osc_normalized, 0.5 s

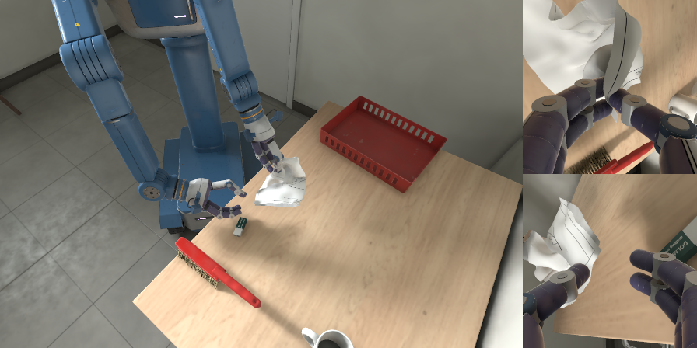R 537 133 72, 15 93 -35, 38 -38 -84, 36, tips 0 -27 146, 12 25 147, -12 26 147. L 500 244 170, 43 32 -85, 72 45 53, 0, tips 0 8 146, 12 -3 147, -12 -5 147. Camera 997 153 799, -60 6 -80, 13 99 -2

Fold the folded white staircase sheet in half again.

[-0.002, 0.208, -0.010, 0.101, -0.016, 0.034, 0.43, 0.000, 0.000, 0.000, 0.000, 0.000, 0.000, 0.000, 0.000, 0.000, 0.000, 0.000, 0.000, 0.000, 0.000, 0.000, 1.00, 0.000, 0.000, 0.000, 0.000, 0.000, 0.000, 0.000, 0.000, 0.000]
